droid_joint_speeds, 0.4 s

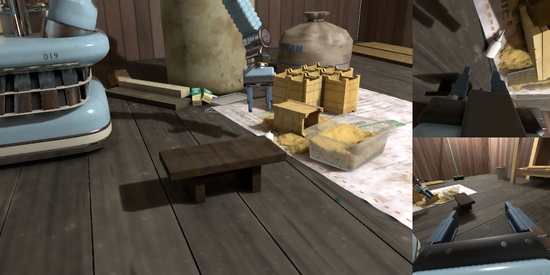R joints 33 57 5 124 92 65 -18, 466 -106 288, 49 87 -8, 87 -48 12, 94. L joints 65 58 -19 75 60 48 38, 305 678 107, 47 -16 -87, 38 93 3, 46. Torso joints 71. Camera 1361 194 468, -89 26 -37, 29 95 -4

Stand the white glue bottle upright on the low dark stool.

[0.00, 0.00, 0.00, 0.00, 0.00, 0.00, 0.00, 0.00, -0.14, 0.37, -0.21, -0.67, -0.32, 0.20, 0.39, 0.51, 0.000]
